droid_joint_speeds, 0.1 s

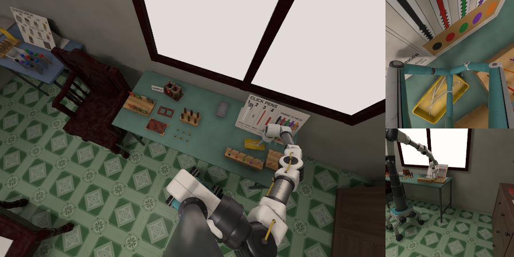R joints 69 10 -128 31 -78 48 -14, 663 -168 763, 13 -14 -98, -75 -67 0, 0, tips 0 -6 167, 6 2 167, -5 3 167. Torso joints 540. Base. Head 39 69. Camera 20 29 2039, 28 23 -93, 63 -78 0

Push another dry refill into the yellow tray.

[-0.01, 0.06, 0.26, 0.18, -0.51, 0.09, 0.38, 1.00, 0.000, 0.000, 0.000, 0.000, 0.000, 0.000, 0.000, 0.000, 0.000, -0.003, 0.000, 0.000, 0.00, 0.00, 0.00]
